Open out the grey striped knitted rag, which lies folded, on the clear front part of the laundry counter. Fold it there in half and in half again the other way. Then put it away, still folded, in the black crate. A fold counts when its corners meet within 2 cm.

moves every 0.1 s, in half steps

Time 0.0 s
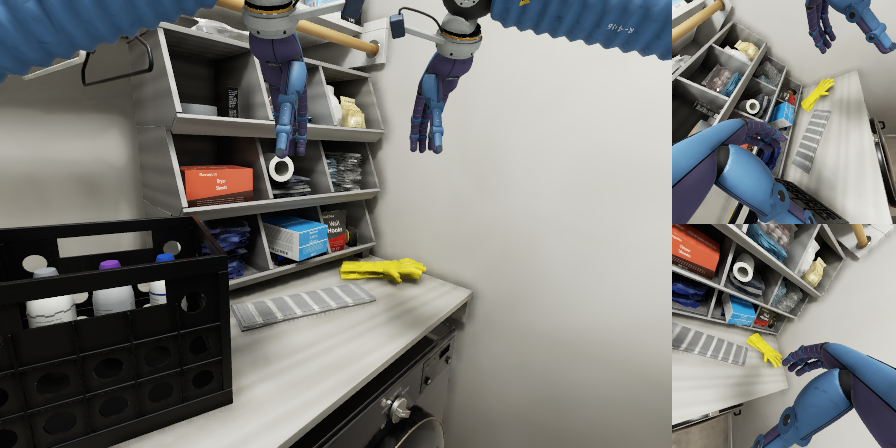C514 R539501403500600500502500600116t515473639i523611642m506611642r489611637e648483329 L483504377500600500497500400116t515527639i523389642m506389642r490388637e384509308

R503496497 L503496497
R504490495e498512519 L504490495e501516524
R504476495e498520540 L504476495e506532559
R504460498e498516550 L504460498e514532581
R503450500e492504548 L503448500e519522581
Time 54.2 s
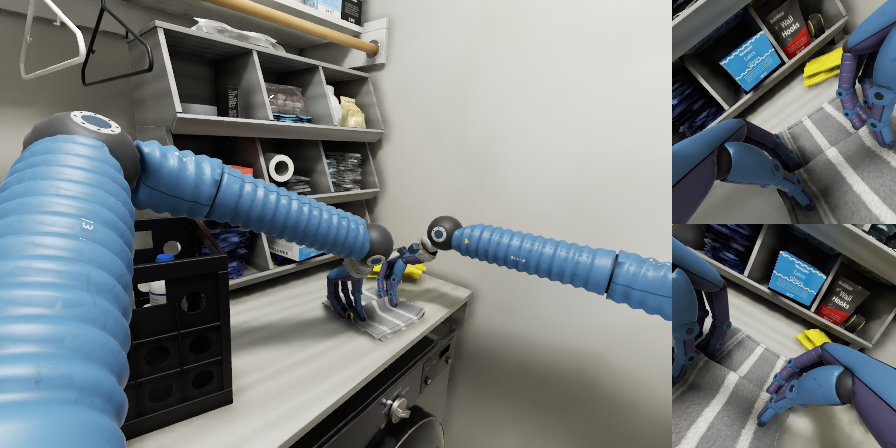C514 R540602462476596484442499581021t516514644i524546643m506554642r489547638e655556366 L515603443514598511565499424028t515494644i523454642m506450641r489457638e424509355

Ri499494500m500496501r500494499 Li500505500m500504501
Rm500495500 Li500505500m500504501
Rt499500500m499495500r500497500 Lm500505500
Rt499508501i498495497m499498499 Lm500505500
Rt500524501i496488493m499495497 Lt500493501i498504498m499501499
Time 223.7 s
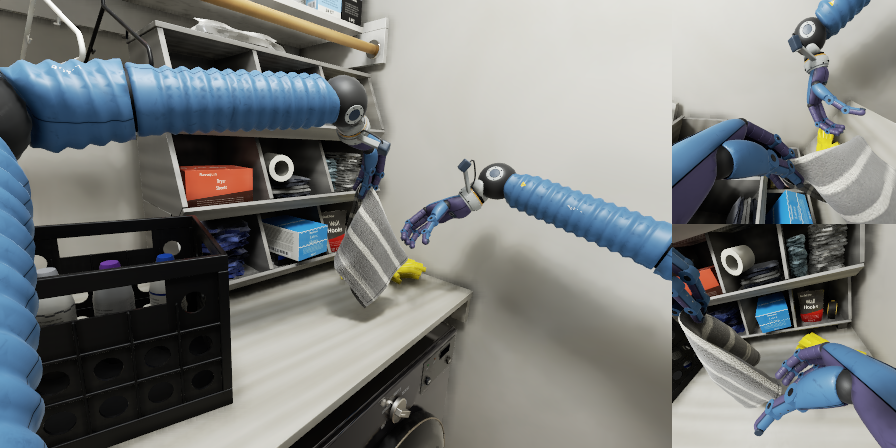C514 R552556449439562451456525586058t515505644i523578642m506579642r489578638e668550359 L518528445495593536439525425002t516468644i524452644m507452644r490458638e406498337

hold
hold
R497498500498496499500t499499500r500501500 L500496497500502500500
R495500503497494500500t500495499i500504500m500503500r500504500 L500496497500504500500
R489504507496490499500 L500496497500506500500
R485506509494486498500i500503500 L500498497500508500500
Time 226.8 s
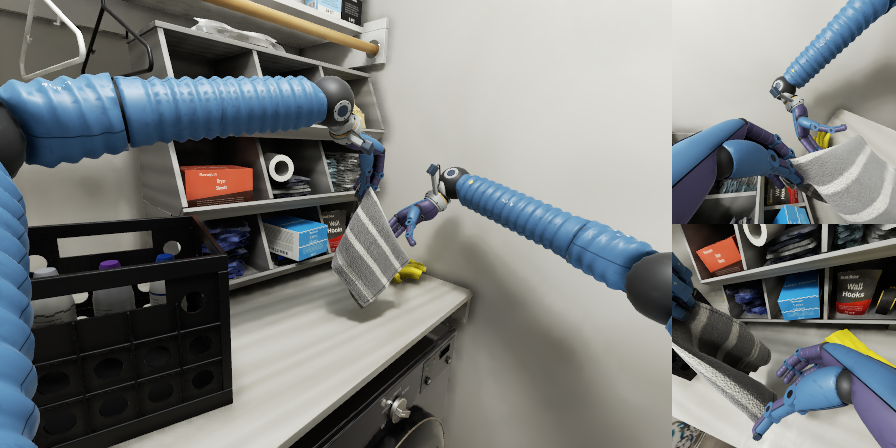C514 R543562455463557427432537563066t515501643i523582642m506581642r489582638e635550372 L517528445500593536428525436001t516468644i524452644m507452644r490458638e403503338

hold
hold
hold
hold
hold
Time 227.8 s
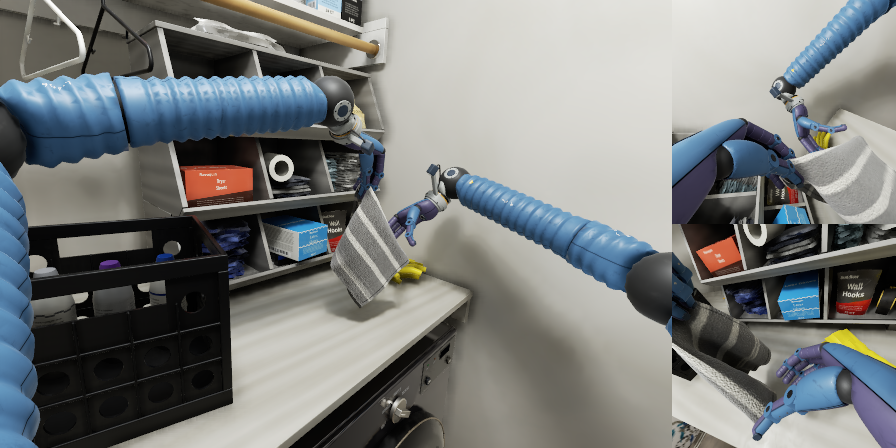C514 R543562455463557427432537563066t515501643i523582642m506581642r489582638e635550372 L517528445500593536428525436001t516468644i524452644m507452644r490458638e403503338

hold
hold
hold
hold
hold
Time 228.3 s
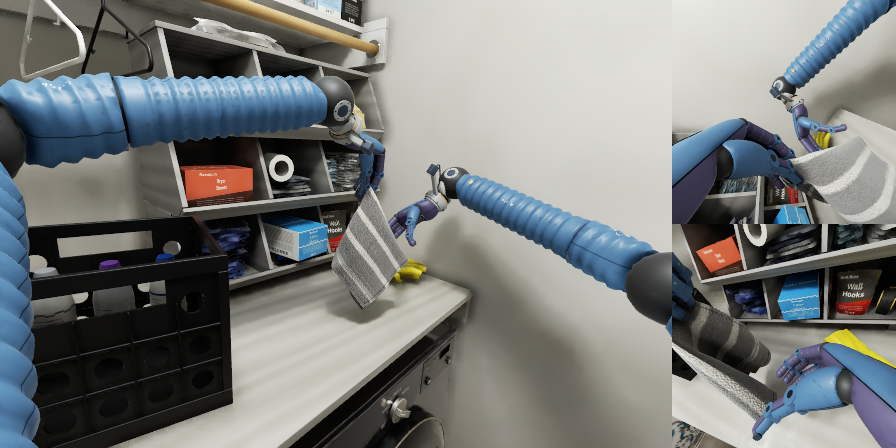C514 R543562455463557427432537563066t515501643i523582642m506581642r489582638e635550372 L517528445500593536428525436001t516468644i524452644m507452644r490458638e403503338

R504496493504506501500
R506496489509510502500
R510496488513514506500
R510494485516518508500
R510496482518520507500
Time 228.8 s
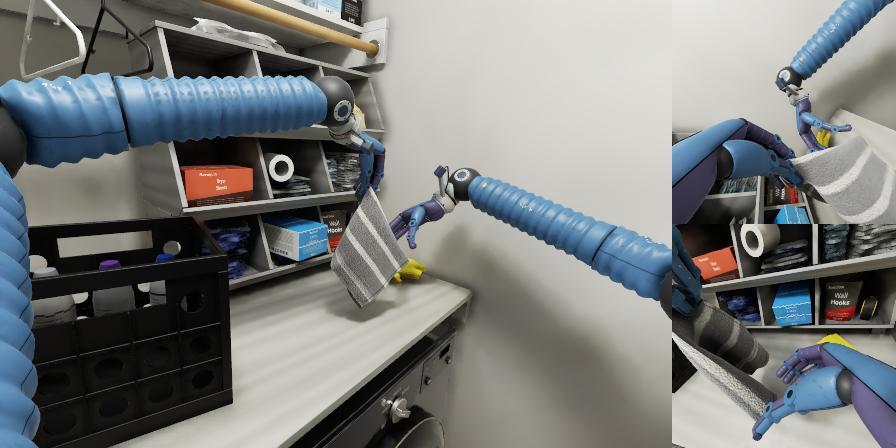C514 R543562454454562436437529572066t515501643i523582642m506581642r489582638e647552369 L517528445500593536428525436001t516468644i524452644m507452644r490458638e403503338

R505498481516520506500e560506477
R500504482512516505500
R496506483509510505500
R490510484505506504500
R490512484
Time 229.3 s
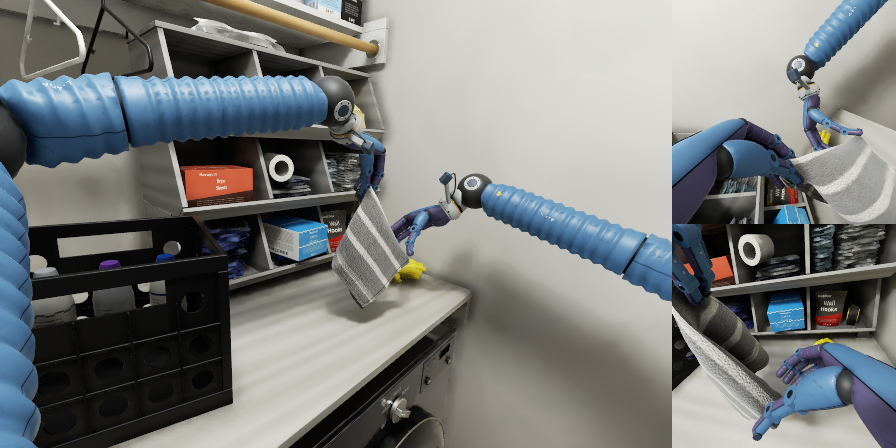C514 R541564450445566449446519582066t515501643i523582642m506581642r489582638e659553364 L517528445500593536428525436001t516468644i524452644m507452644r490458638e403503338

R488514483
R489510485
R493506489
hold
R503496497
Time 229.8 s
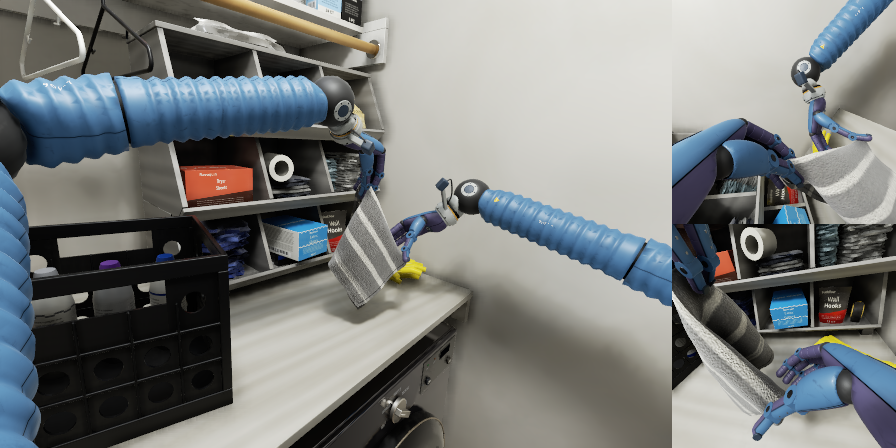C514 R539567448445565449446519582066t515501643i523582642m506581642r489582638e660555364 L517528445500593536428525436001t516468644i524452644m507452644r490458638e403503338

L503496497
hold
hold
hold
hold
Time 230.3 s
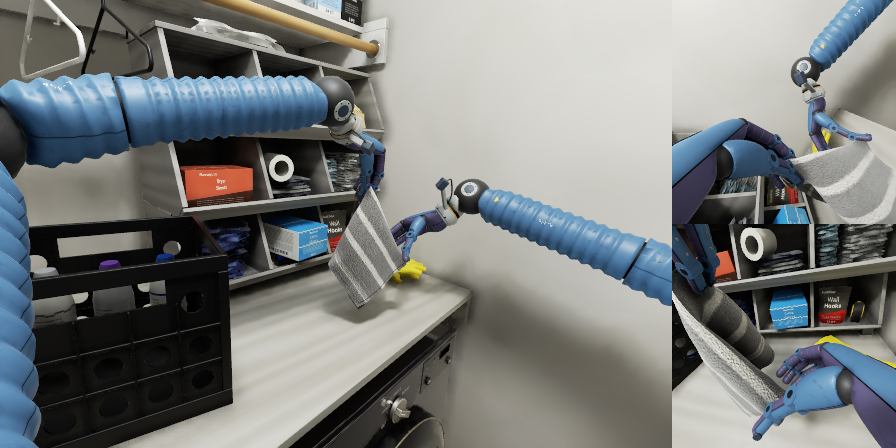C514 R539567448445565448446519582066t515501643i523582642m506581642r489582638e660555364 L517528445500593536428525436001t516468644i524452644m507452644r490458638e403503338

hold
hold
hold
hold
hold
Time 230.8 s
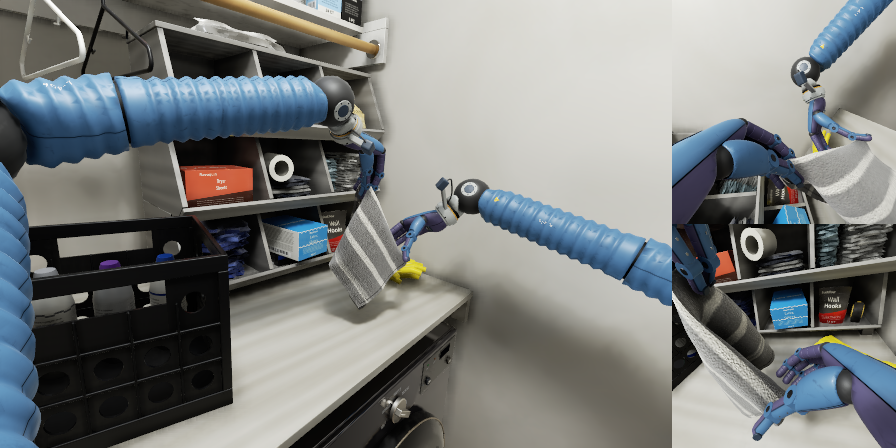C514 R539567448445565448446519582066t515501643i523582642m506581642r489582638e660555364 L517528445500593536428525436001t516468644i524452644m507452644r490458638e403503338

hold
hold
hold
hold
hold
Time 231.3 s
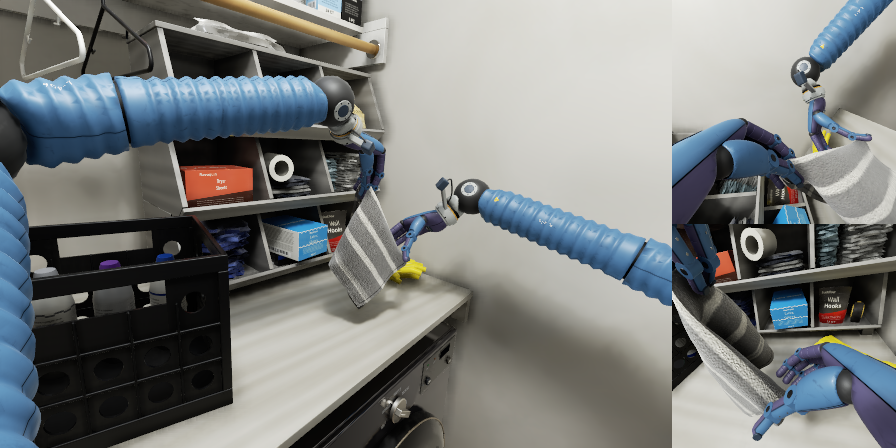C514 R539567448445565448446519582066t515501643i523582642m506581642r489582638e660555364 L517528445500593536428525436001t516468644i524452644m507452644r490458638e403503338

hold
hold
hold
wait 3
R499496492510510503500t500502500i500498500m500498500r500497500
R496496486516518506500t500505500i500495500m500496500r500495500
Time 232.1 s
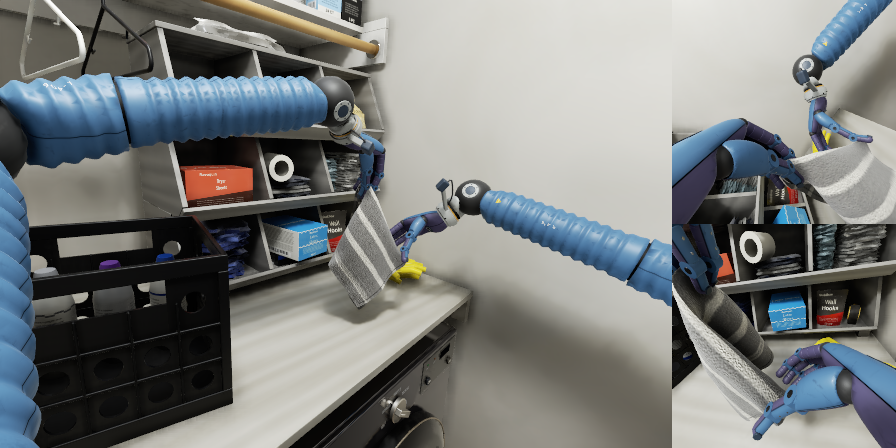C514 R539567448442567454450515585064t515502643i523581642m506580642r489581638e662555363 L517529445501593536428525436001t516468644i524452644m507452644r490458638e403503338

R497496487513514506500r500495500
Rt499505500i500495500m500496500r500495500
R500498497t499505500i500495500m500496500r500495500
Rt499505500i500495500m500496500r500495500
Rt500505500i500495500m500496500r500494500
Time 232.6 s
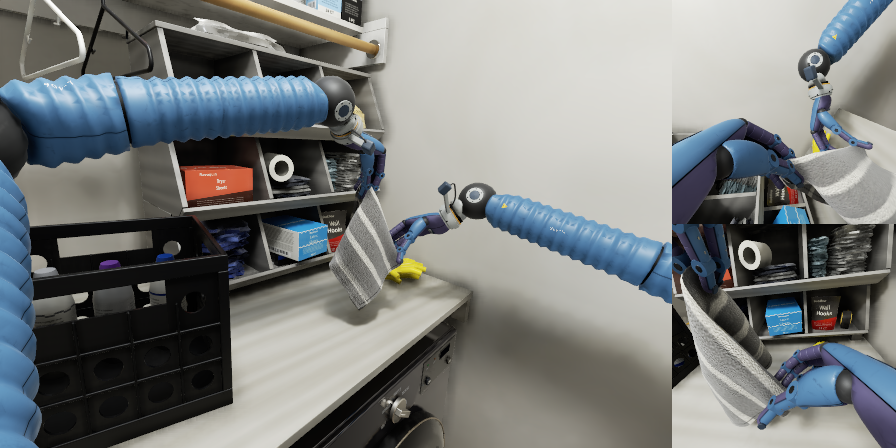C514 R538567447438567459453510588045t515513644i523573642m506574641r489572638e666555361 L518528445500593536428525436001t516468644i524452644m507452644r490458638e404503338

Rt500505500i500495500m500496500r500494500
Rt500505500i500495500m500496500r500494500
Rt500505500i500495500m500496501r500494500
Rt500505500i500495500m500496501r500494500
Rt500505500i500495500m500496500r500494500
